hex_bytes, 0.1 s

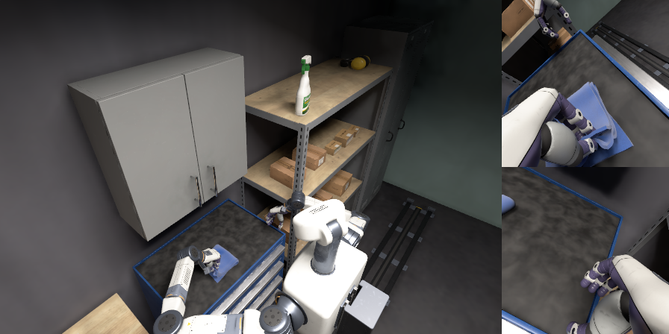R 104 1177 1077, -12 96 -25, -77 7 64, 51, tips 15 14 125, 21 80 126, 4 80 126, -12 80 122, -27 82 109. L -197 1199 829, 3 100 3, -70 4 -71, 1, tips 14 -35 125, 21 -51 126, 3 -50 125, -13 -47 122, -28 -49 109. Base. Camera 1252, -1 59 81, 100 2 0

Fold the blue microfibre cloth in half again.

80080080080080080076B8008008008008008008008008008008008008008008007FF8128487B9804801FFF800800800800800800800800800800800800800800800800800800
